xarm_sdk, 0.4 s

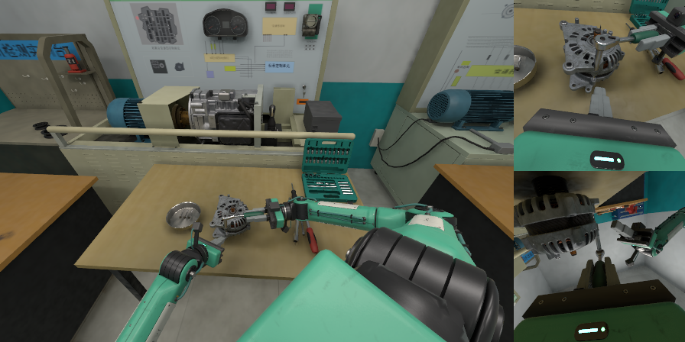R 493 -357 146, 54 84 0, -84 54 0, 21. L 507 -232 98, 32 -76 -57, -92 -39 0, 0. Camera 118 -61 734, 59 -52 -62, -67 -75 0
right.set_servo_cartesian([493.5, -356.6, 146.5, 131.7, 89.8, -170.8])
right.set_gripper_position(161)
left.set_servo_cartesian([506.9, -232.1, 97.9, 179.9, -55.2, -67.1])
left.set_gripper_position(0)

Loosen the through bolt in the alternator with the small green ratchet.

right.set_servo_cartesian([475.4, -340.5, 146.5, 129.6, 89.6, -189.2])
right.set_gripper_position(0)
left.set_servo_cartesian([506.8, -232.1, 98.0, 180.0, -55.2, -67.1])
